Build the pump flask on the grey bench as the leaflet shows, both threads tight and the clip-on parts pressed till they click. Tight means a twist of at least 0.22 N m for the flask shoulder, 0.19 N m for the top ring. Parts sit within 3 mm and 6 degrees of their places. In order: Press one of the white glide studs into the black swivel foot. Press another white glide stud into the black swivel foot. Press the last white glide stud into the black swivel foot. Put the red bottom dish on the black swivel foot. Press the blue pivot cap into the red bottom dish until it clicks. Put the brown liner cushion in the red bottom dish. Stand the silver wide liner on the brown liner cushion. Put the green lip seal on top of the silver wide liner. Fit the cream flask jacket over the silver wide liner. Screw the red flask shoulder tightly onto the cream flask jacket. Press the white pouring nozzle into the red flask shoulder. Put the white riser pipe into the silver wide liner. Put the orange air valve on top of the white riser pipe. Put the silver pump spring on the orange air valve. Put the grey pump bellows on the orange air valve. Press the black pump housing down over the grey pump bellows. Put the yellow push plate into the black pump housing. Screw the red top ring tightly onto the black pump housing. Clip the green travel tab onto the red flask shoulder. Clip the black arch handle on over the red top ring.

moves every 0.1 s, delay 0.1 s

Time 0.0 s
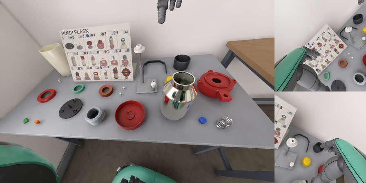C550 R515513326500600500530500595096t515488623i521606624m504606625r487607622l472604602e576503267 L428493306501600500471501404096t515512623i521394624m504394625r487393622l472396602e377514259 E519530

hold
R500497499 L500498499
R499492498e500489495 L500493498e499493496
R499485498501500500500e500479491 L499486497501500500500e498485493
R499478497e500471488 L499479496e496478490
R500475497e499468487 L500476496e496473489
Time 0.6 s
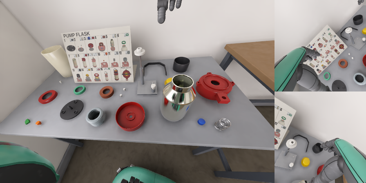C548 R515513328501600500530499595096t515488623i521606624m504606625r487607622l472604602e576501267 L428493308501600501470501404096t515512623i521394624m504394625r487393622l472396602e378514259 E519530

R500472498e497466487 L500473498e497468487
R501474500500500500500e497469489 L500474500e497469487
R500475500e496471489 L500475500e497470488
R500479500e497473491 L501478500e497474490
R500480499e497476491 L500480500e497476491
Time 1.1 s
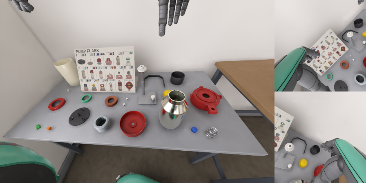C545 R518515334501600500531499595096t515488623i521606624m504606625r487607622l472604602e577503268 L431495314501600501470501405096t515512623i521394624m504394625r487393622l472396602e379515262 E519530

R500481500e497477492 L500481500e497477491
R500481500e497477492 L500481500e497477491
R500480500e497477492 L501480500e497476491
R501480500e497477493 L501480500e497475491
R500480500e497476492 L500480500e497475491
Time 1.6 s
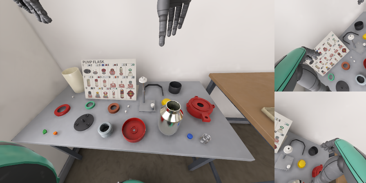C541 R520518339501600500531500595096t515488623i521606624m504606625r487607622l472604602e578503269 L433498321501600501469501405096t515512623i521394624m504394625r487393622l472396602e380515264 E519530

R500481500e497476493 L500481500e497475491
R500480500e496476493 L500479500e497474491
R500478501e496475493 L501478500e498471490
R500478500e496474493 L501478500e498471490
R500479500e496475493 L501479500e498472491
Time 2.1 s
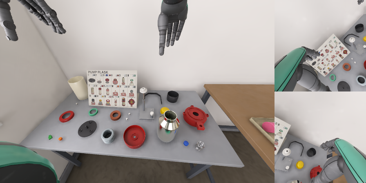C538 R523522346500600500531499595096t515488623i521606624m504606625r487607622l472604602e578505271 L435502327501600501469501405096t515512623i521394624m504394625r487393622l472396602e381515266 E519530

R501478500e496475493 L500478501e498471491
R500479501e496475494 L500478501e499471492
R500478501e495475494 L500477501e499470491
R500480501e495476495 L501479501e499472492
R501481501500500500500e496477495 L501480501500500500500e499473493
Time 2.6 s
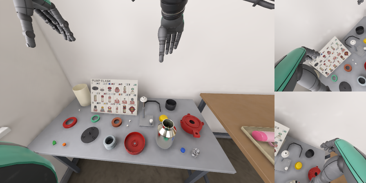C535 R525524351500600500532500595096t515488623i521606624m504606625r487607622l472604602e578506273 L437504333501600501469501405096t515512623i521394624m504394625r487393622l472396602e382513267 E519530

R501484501e498478495 L501484501e498476495
R501488501e499482496 L500488501e498481496
R501495501500500500500e499490499 L500494501499500500500
R500500500499500500500
L501500501
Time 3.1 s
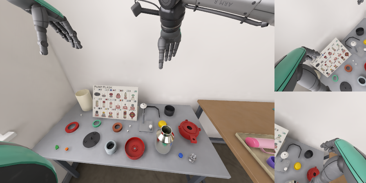C534 R526529355501600500532500595096t515488623i521606624m504606625r487607622l472604602e578506275 L439508337500600500469500405096t515512623i521394624m504394625r487393622l472396602e383512268 E519530

hold
L500498500
R500498499
E500503
E500521
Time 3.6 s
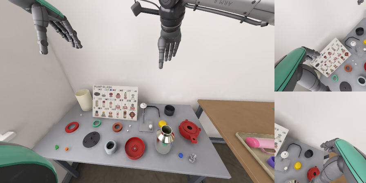C534 R526529355501600499532500595096t515488623i521606624m504606625r487607622l472604602e577506275 L439508337500600500469500405096t515512623i521394624m504394625r487393622l472396602e383512268 E519530

E500547
E500570
E499573
E499554
hold
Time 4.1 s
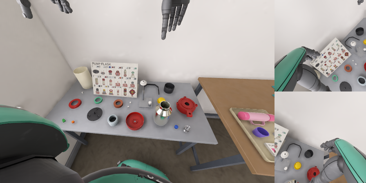C548 R526524358500600499532501595096t515488623i521606624m504606625r487607622l472604602e577502277 L439503340501600500469500405096t515512623i521394624m504394625r487393622l472396602e383507270 E519544

hold
hold
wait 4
R499500500500500501500
R496501501500500504500
R491504501500501509500
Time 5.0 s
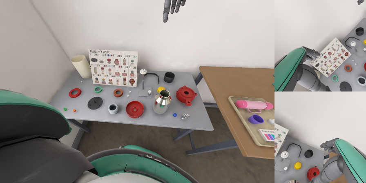C552 R525523359500600499531501595096t515488623i521606624m504606625r487607622l472604602e577501279 L438502340501600500469500405096t515512623i521394624m504394625r487393622l472396602e383506270 E519548

R487506502500502515500e506507501
R482507502500503520500e509509500
R478506502499504525500e510512501
R474504501498505531500e512516502
R471500500496507536500e514519501
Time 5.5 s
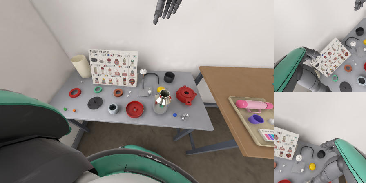C552 R517526359473596499533510594096t515488623i521606624m504606625r487607622l472604602e580504279 L438502340501600500469500405096t515512623i521394624m504394625r487393622l472396602e383506270 E519548

R470496499493509541500e515523501
R472489499490512546500e516523500
R475482499487514550500e518527498
R482474500483515554500e519530497
R491467502478516558500e519531495
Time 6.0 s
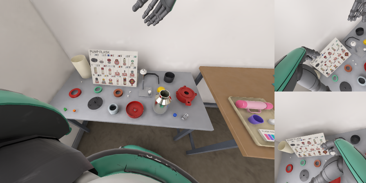C552 R499520359412547499527551581096t515488623i521606624m504606625r487607622l472604602e589518279 L438502340501600500469500405096t515512623i521394624m504394625r487393622l472396602e383506270 E519548

R504462505473516561500e520535492
R518457508469516564500e520534490
R534459511465515566500
R547459513462513570500
R545458511465507569500e512533488
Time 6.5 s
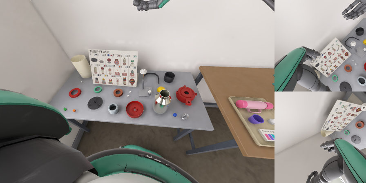C552 R504499363411461524474585546096t515488623i521606624m504606625r487607622l472604602e597531276 L438502340501600500469500405096t515512623i521394624m504394625r487393622l472396602e383506270 E519548

R527459507473501562500e502521496
R509462504480498552500e493510504
R500471506481499545500e488507508
R501483511478500541500
R508494516474502539500e488505508
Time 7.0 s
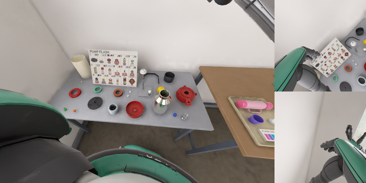C552 R518478370482424562406532513096t515488623i521606624m504606625r487607622l472604602e597541276 L438502340501600500469500405096t515512623i521394624m504394625r487393622l472396602e383506271 E519548

R525501520470506539500
R542507521466509538500e500499501
R550513516465510537500e504497498
R546523510463510534500e506497496
R537531502462508530500e506494496
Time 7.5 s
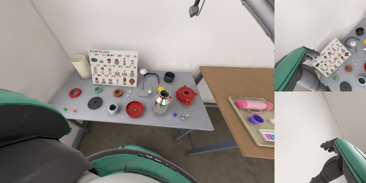C552 R536483380529473592405478523096t515488623i521606624m504606625r487607622l472604602e596540276 L438502340500600500469500405096t515512623i521394624m504394625r487393622l472396602e382506270 E519548

R529540494462507528500
R530551488461508530500
R537565484460511534500e512508489
R545575481460515537500e516513484
R545575476463519536500e516516482
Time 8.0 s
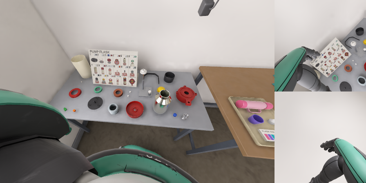C552 R554512375536552577429461559096t515488623i521606624m504606625r487607622l472604602e602543271 L438502340501600500469500405096t515512623i521394624m504394625r487393622l472396602e383506270 E519548

R540568472466521533500e514516483
R533558469470521528500e512514484
R527550469473520523500e510512485
R522540470477519519500e508509487
R518533472480517516500e507507488
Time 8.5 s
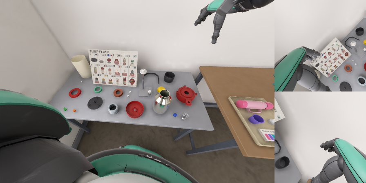C552 R571544359515595527474478594096t515488623i521606624m504606625r487607622l472604602e608550263 L438502340501600500469500405096t515512623i521394624m504394625r487393622l472396602e382506270 E519548

R514526476484514513500
R511520481487511509500
R507513486490508506500
R505507491494505504500
R502503496497503502500
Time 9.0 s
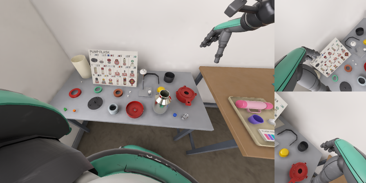C552 R576555349501600503495497600096t515488623i521606624m504606625r487607622l472604602e610552259 L438502340501600500469500405096t515512623i521394624m504394625r487393622l472396602e382506271 E519548

R501501499499501500500
hold
hold
L498506502500498500500
L495514505500495500500
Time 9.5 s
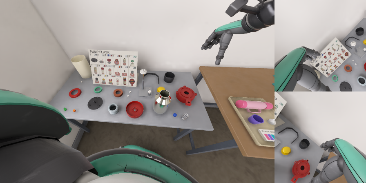C552 R577556348500600500498500600096t515488623i521606624m504606625r487607622l472604602e610552259 L438502340501600500469500405096t515512623i521394624m504394625r487393622l472396602e382506271 E519548

L490527510500489500500
L486538514501484500500
R499500500 L483547517500481500500
L483551518500479500500e508576538
L482553519500478500500e515575533
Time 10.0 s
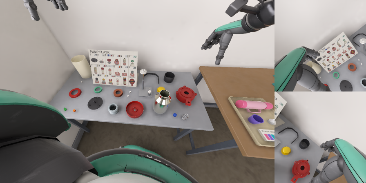C552 R577556348500600500497500600096t515488623i521606624m504606625r487607622l472604602e610552259 L433517346501600501489501401096t515512623i521394624m504394625r487393622l472396602e380522277 E519548

L482554519500477500500e512559514
L480554518499477501500e503536494
L480553517499478502500e497521485
L480553518500478501500e497518484
L480554519500478501500
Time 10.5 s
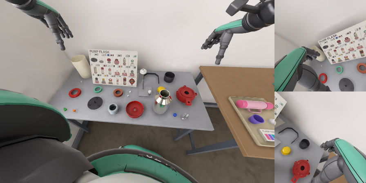C552 R577555347500600500497500600096t515488623i521606624m504606625r487607622l472604602e610552259 L423546356501600500530500404096t515512623i521394624m504394625r487393622l472396602e384550281 E519548

L480554520500478501500
L481554520500478501500
L481554519500478501500
L482554519500477501500
L483555518500475500500
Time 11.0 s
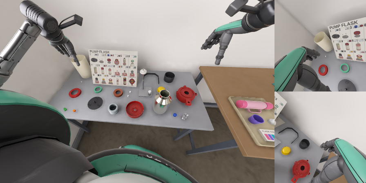C552 R577556347500600500497500600096t515488623i521606624m504606625r487607622l472604602e610552259 L413573365500600500563500422096t515512623i521394624m504394625r487393622l472396602e385556279 E519548

L484555517500474500500
L487553514500478500500
L490549511501483501500
L494537506501489501500
L497524502500492500500e506508503
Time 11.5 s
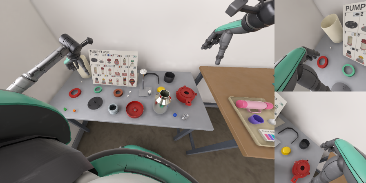C552 R577556347500600500497500600096t515488623i521606624m504606625r487607622l472604602e610552259 L407599372500600500586500450096t515512623i521394624m504394625r487393622l472396602e390564283 E519548

R500499499 L499511500500496500500
hold
hold
hold
hold
B500505499
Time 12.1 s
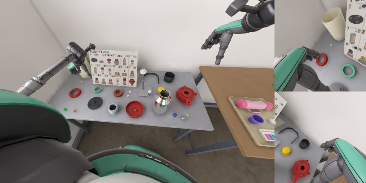C552 R577555347500600500497500600096t515488623i521606624m504606625r487607622l472604602e610552259 L406603373500600500589500454096t515512623i521394624m504394625r487393622l472396602e391564284 E519548

B501514497
B501524494
B501534492
B502543490
B503550489
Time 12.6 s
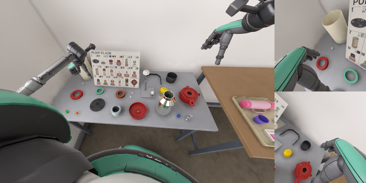C552 R577556347500600500497500600096t515488623i521606624m504606625r487607622l472604602e609552259 L406603373500600500589500454096t515512623i521394624m504394625r487393622l472396602e390564284 E519548

B503555487
B502559486
B503561486
L499500500 B503561486
B503559486
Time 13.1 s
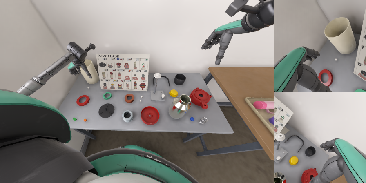C552 R577555347500600500497500600096t515488623i521606624m504606625r487607622l472604602e613552258 L406603373500600500589500454096t515512623i521394624m504394625r487393622l472396602e394564283 E519548

B502555487
B502549489
B502542491
B502533492
B501523495
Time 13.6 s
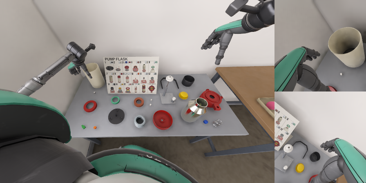C552 R577555347500600500497500600096t515488623i521606624m504606625r487607622l472604602e611552259 L406603373501600500589499454096t515512623i521394624m504394625r487393622l472396602e392564284 E519548

B500512497
hold
hold
hold
hold
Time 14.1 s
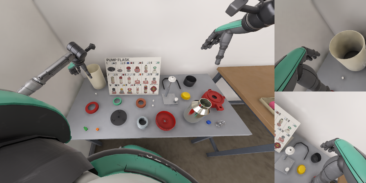C552 R577555347500600500497500600096t515488623i521606624m504606625r487607622l472604602e609552259 L406603373500600500589500454096t515512623i521394624m504394625r487393622l472396602e390564284 E519548

hold
hold
hold
hold
hold
